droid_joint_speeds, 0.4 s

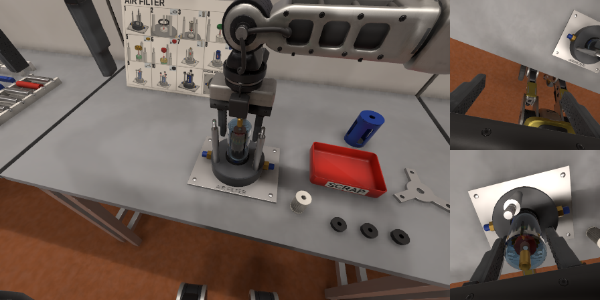R joints 97 15 -93 94 -83 88 -93, 416 1 128, 0 0 -100, -14 -99 0, 60. L joints -16 134 43 114 -44 89 -134, 331 229 314, 0 0 -100, 0 -100 0, 110. Torso joints 405. Base. Head 5 50. Camera 117 7 423, 64 6 -77, 9 -100 0

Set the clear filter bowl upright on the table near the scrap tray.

[0.00, 0.00, 0.00, 0.00, 0.00, 0.00, 0.00, 0.49, 0.00, 0.00, 0.00, 0.00, 0.00, 0.00, 0.00, 0.00, 0.000, 0.000, 0.000, 0.000, 0.00, 0.00]
